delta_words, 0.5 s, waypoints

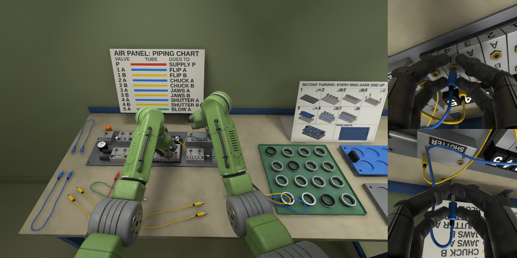R 24 571 592, -18 81 56, -95 0 -31, 0, tips 19 -7 146, 18 5 146, -18 11 146, -18 -12 147. L -120 667 506, 9 97 21, -91 0 42, 6, tips 18 11 147, 18 -11 147, -18 -13 148, -18 13 148. Base. Head 0 46. Camera 744, 0 72 70, 100 0 0

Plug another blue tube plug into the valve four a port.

R right 0t500503499i500496498m500495498r500506498 L left 1 down 3 near 1 close 6t500486494i500520491m500520490r500480490 B500500500
